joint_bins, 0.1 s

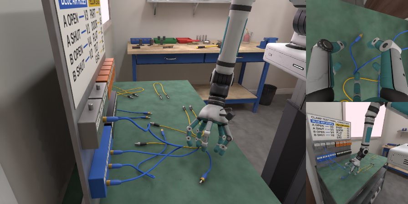R joints -18 49 125 -54 -30 117, 474 241 69, 23 50 -84, 75 -64 -17, 95, tips 0 -55 147, 52 -17 147, 32 45 147, -32 45 147, -52 -17 147. Torso joints 850. Base. Camera 662 797 520, 0 -90 -45, -100 -1 1

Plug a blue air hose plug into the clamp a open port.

129 133 124 130 127 125 154 128 128 128 128 128 128 128 128 128 128 128 128 128 128 128 128 128 128 128
